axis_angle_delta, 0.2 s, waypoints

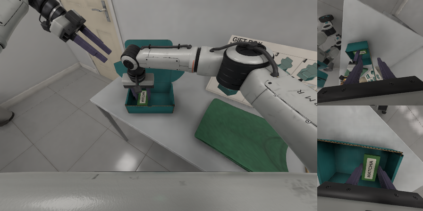R 517 85 45, 16 0 -99, 0 100 0, 54. L 603 236 238, -1 -62 -79, 100 -1 0, 57. Base. Head 0 54. Camera 143 0 490, 58 0 -81, 0 -100 0

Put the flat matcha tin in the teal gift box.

right position: 0.1 -0.1 -2.4; rotation: 0.35 -0.94 -0.02 0.3; gripper: 4.4
left position: 0.0 0.0 0.0
base: 0.0 0.0 0.0
head: -0.1 0.0
